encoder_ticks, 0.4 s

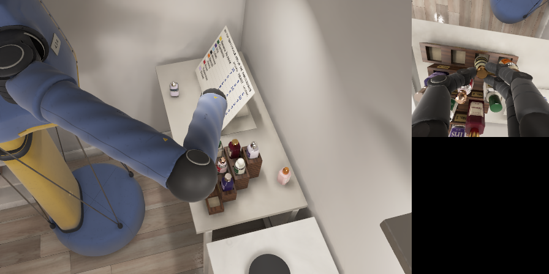R joints 92 50 -121 120 -63 -13 62, 587 -296 127, 0 -1 -100, -8 100 -1, 15, tips 0 -19 176, 15 19 178, -15 18 177. Torso joints 883. Base. Camera 383 -1058 1456, 14 54 -83, 97 -25 1
3097,2621,667,3411,1326,1895,2749,15,0,-19,176,15,19,178,-15,18,177,883,0,0,2048

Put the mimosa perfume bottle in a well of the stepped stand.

3093,2622,668,3411,1326,1894,2763,0,0,-10,172,15,11,175,-15,12,175,883,0,0,2048
